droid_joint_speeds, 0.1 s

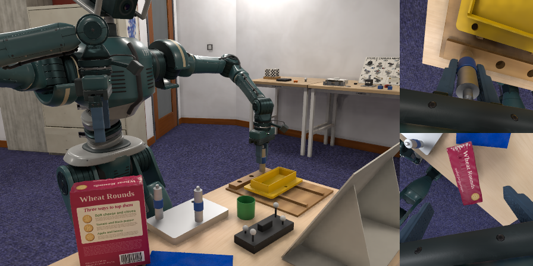R joints 105 65 -85 125 -74 101 9, 350 -251 1072, 0 0 -100, 80 -60 0, 110. L joints 49 86 -78 111 76 -64 28, 331 429 809, 0 0 -100, 0 -100 0, 27. Torso joints 402. Base. Camera 992 -625 1249, -66 70 -26, 73 68 -3

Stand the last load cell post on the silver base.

[0.00, 0.01, 0.00, 0.01, 0.00, 0.00, 0.00, 0.00, 0.04, 0.06, 0.06, 0.10, 0.04, -0.09, 0.01, 1.00, 0.000, 0.000, 0.000, 0.00]
